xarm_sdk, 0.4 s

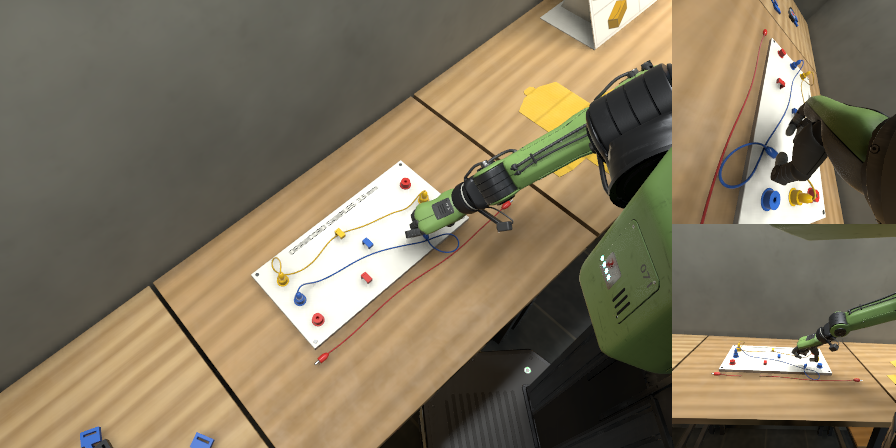R 254 -356 54, 9 -30 -95, 96 29 0, 18, tips 17 23 106, 17 70 107, 6 44 74, -10 40 66. Base. Camera 415 230 1104, 3 -51 -86, -100 4 -6
arm.set_servo_cartesian([253.7, -355.6, 54.0, 179.9, 18.2, 106.6])
arm.set_gripper_position(163)
arm.move_thumb(16.6, 23.4, 106.3)
arm.move_index(16.9, 69.6, 107.5)
arm.move_middle(6.0, 44.0, 74.4)
arm.move_ring(-10.3, 40.2, 65.9)
base.move(0.0, 0.0, 0.0)

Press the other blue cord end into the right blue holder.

arm.set_servo_cartesian([253.7, -355.6, 53.9, 179.9, 18.2, 106.7])
arm.set_gripper_position(124)
arm.move_thumb(17.7, 26.8, 106.3)
arm.move_index(17.6, 65.7, 108.0)
arm.move_middle(6.0, 43.9, 74.4)
arm.move_ring(-10.2, 40.0, 65.2)
